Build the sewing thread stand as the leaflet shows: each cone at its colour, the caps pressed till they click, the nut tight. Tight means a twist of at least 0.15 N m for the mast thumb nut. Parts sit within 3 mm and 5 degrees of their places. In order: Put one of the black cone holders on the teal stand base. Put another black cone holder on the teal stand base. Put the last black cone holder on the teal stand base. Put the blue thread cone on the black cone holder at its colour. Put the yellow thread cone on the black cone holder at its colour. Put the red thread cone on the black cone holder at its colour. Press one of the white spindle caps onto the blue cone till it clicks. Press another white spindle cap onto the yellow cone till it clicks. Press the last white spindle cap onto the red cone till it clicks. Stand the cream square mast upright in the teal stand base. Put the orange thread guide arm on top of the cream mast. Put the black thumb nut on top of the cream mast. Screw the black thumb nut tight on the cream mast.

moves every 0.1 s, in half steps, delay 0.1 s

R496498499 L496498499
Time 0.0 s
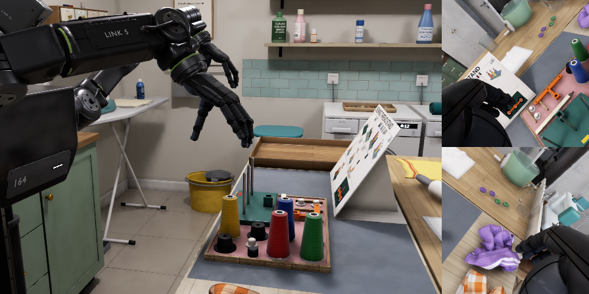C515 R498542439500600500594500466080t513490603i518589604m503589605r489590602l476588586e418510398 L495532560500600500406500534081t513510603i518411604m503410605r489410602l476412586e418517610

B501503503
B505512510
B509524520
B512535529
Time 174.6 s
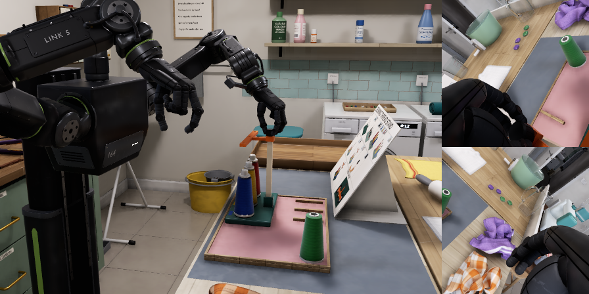C515 R479537439498600493597500475034t513516604i520563606m505563605r492534555l482533550e390520426 L532562543500600501422499563013t513473604i520447605m502448605r492465547l482465543e494508630

L498498502500560502500
L498498502500560500500
L498498502500560500500e513530507
L497498503500560500500t501470485m502515492r499499500
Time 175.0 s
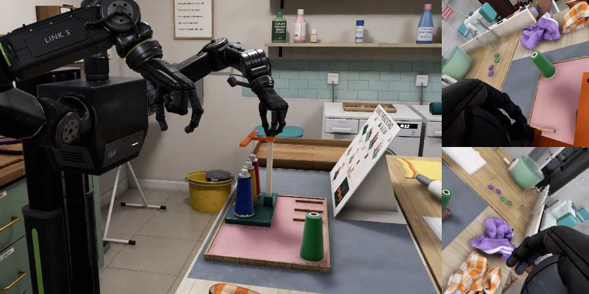C515 R479537439498600493597500475034t513516604i520563606m505563605r492534555l482533550e390520426 L532562543500600501449500586013t513473604i520447605m502448605r492465547l482465543e496515634

L497498503500560502500
L498498502500560502500
L500498502500560500500
L500498502500560500500t501471485m503516491
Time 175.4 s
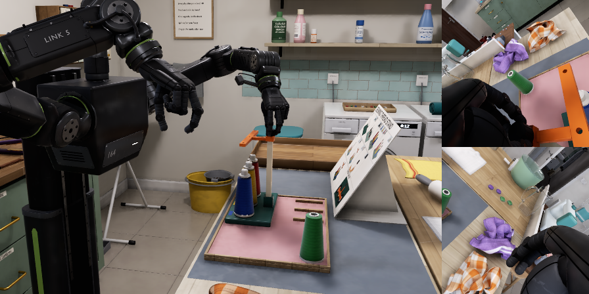C515 R479537439498600493597500475034t513516604i520563606m505563605r492534555l482533550e390520426 L532562543500600501483499598013t512473604i519447605m501448604r491464547l482465543e499520634

L498498502500560500500e522518474
L498498502500560500500
L498498502500560500500e519508467
L498498502500560500500
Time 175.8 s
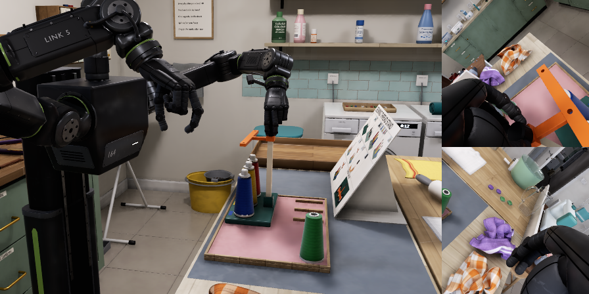C515 R479537439498600493597500475034t513516604i520563606m505563605r492534555l482533550e390520426 L532562543500600500519500598013t512473603i519447605m500449604r491464547l482465543e502524631

L498498502500558500500
L498498502500556500500t500477491i498515495m504515492e520504457
Lt500492498i499505499m502505499
Lt500501500i500499500m500499500
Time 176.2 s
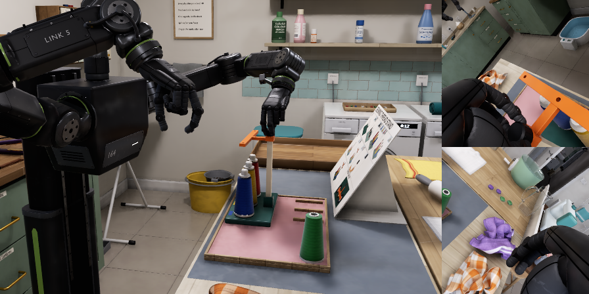C515 R479537439498600492597500475034t513516604i520563606m505563605r492534555l482533550e390520426 L532562543500600500551500586013t512473604i519447605m500449604r491464547l482465543e506526625

L498498502502500498500i500499500m499499500
L498498502502488500500t500501499i500498499m499498499
L498498502500450500500t500502500i500498500m499498500
L500498502500408498500t500507500i500494500m500494500r500500501l500500501
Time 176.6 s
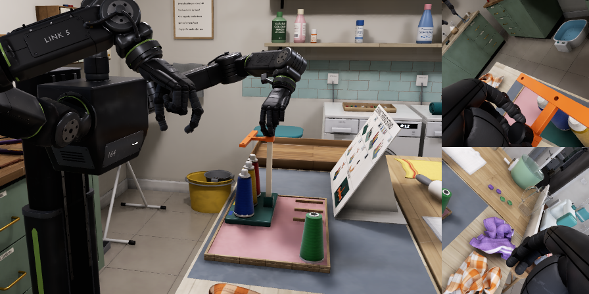C515 R479537439498600493597500475034t513516604i520563606m505563605r492534555l482533550e390520426 L532562543500600500550500587018t512476604i519444605m499446604r491464547l482465543e506525623

L497498503500378498500t500509500i500491500m503490500r500500503l500500503e453462564
L495498503498366500500t500507501i500494500m504492501r500501504l500501503
L496498501496362499500r501503504l501502505
L496498499496362499500m503499500r500502504l501502503
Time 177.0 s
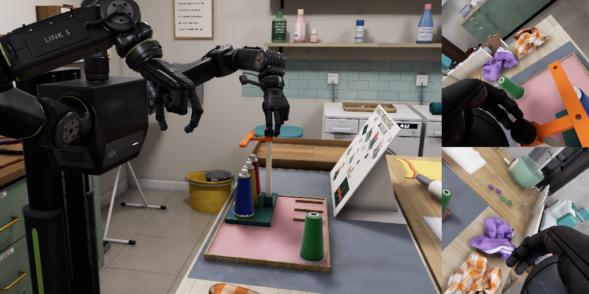C515 R479537439498600493597500475034t513516604i520563606m505563605r492534555l482533550e390520426 L532562544500600502482498598035t512484604i519436605m502437605r491465551l481466546e500520633

L498496500498364498500t501500500i501500500m502500500r500501504l501501502
L498496500498364498500m502500500r500500502l500500501e483424445
L500496500499362496500r500500502l500500502
L500496500499360496500e494424396
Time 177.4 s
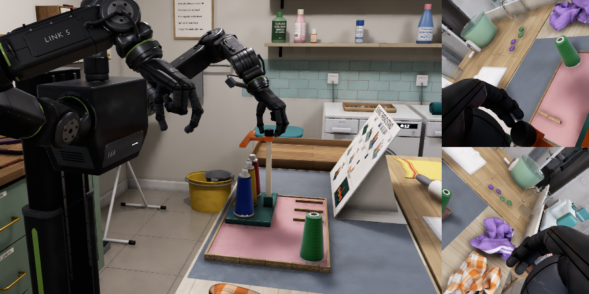C515 R479537439498600492597500475034t513516604i520563606m505563605r492534555l482533550e390520426 L532562543498600501416498554036t513485604i520436605m505437605r492467555l482467549e494507630

L500496500501360496500e485420372
L498496502503362497500e466412347
L498498502503362497500e452420334
L498496502503368497500e459448348
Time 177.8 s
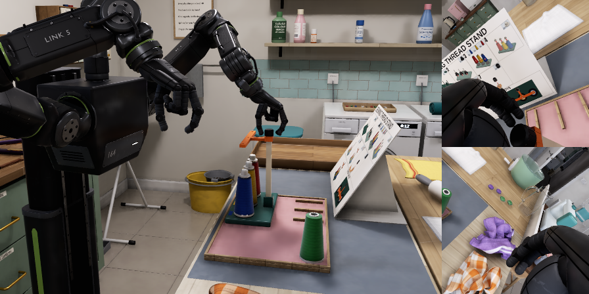C515 R479537439498600492597500475034t513516604i520563606m505563605r492534555l482533550e390520426 L532562543498600500403498475036t513485604i520436605m505437605r492467556l482467550e492494611

L498496502503406497500
hold
hold
L499498506500496500500
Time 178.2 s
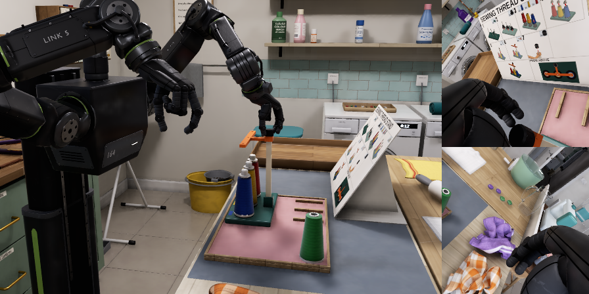C515 R479537439498600493597500475034t513516604i520563606m505563605r492534555l482533550e390520426 L532562543499600500428500431036t513485604i520436605m505437605r492467556l482467550e487487591

hold
hold
L498500502500502500500t500497500i500503500m500503500
L497502505500504500500t500492500i500508500m500508500
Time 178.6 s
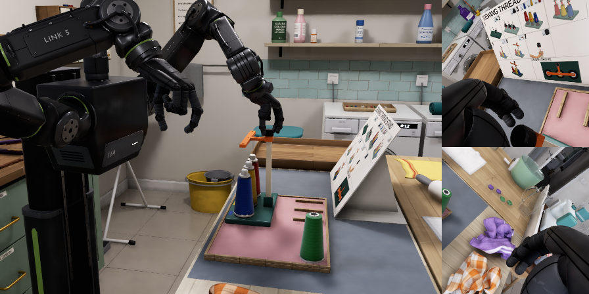C515 R479537439498600493597500475034t513516604i520563606m505563605r492534555l482533550e390520426 L532561543499600500429500430035t513485604i520436605m505437605r492467556l482467550e486487591

L496500507500506500500t500488500i500512500m500512500
L499500506500508500500t500491500m500508500
L499498504500508500500t501492498i499504499m500504498r500500499l500500499
L497500503500510500500t502481493i498507497m499507496r500500497l500500498
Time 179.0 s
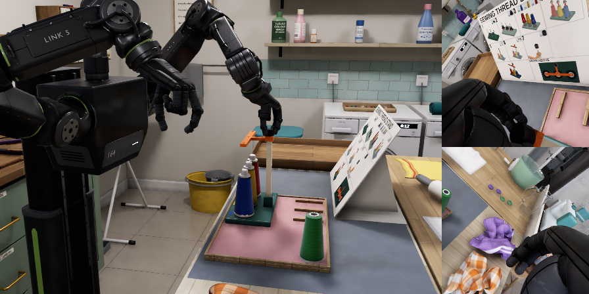C515 R479537439498600493597500475034t513516604i520563606m505563605r492534555l482533550e390520426 L532562544499600500426500433018t513477605i521446606m505446606r492467556l482467550e486487592

L497500503498524500500t503471487i498512495m499512494l501500498e487490512
L497498503498540500500t503472487i498514495m499513494r500500497l501500498
L499496504500552500500t503472487i498517494m500515493l501499498
L499496504500558500500m500515493r500500498
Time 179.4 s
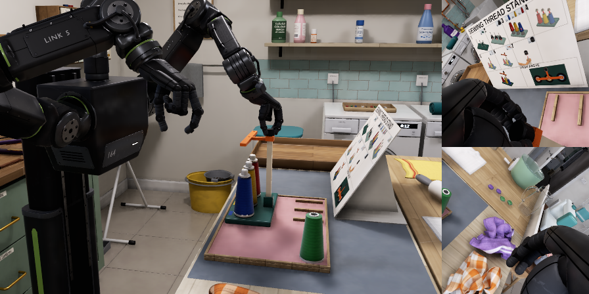C515 R479537439498600493597500475034t513516604i520563606m505563605r492534555l482533550e390520426 L532562544499600500416500446015t513473604i520445605m504447605r492467553l482467548e485486594

L499498504500560500500t502471486i497518494r500500498l500500498
L498498502498560500500t502470485m499515493r500500498l500500498e522526570
L498498502498560500500r500500498e529538576
L500498502498560500500i497518493r500499498l500500498e534550579
